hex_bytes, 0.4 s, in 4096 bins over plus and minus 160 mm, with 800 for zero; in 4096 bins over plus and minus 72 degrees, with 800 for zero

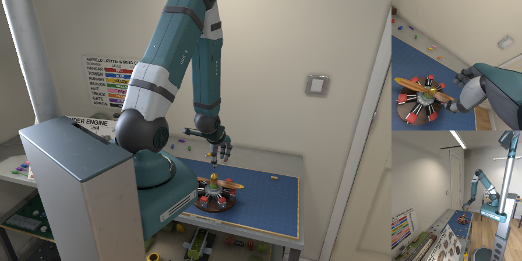R 83 584 876, -1 100 0, 57 0 82, 46, tips 15 17 124, 24 77 125, 6 77 125. Base. Camera 794, 0 47 89, 100 1 0

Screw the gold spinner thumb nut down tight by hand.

done
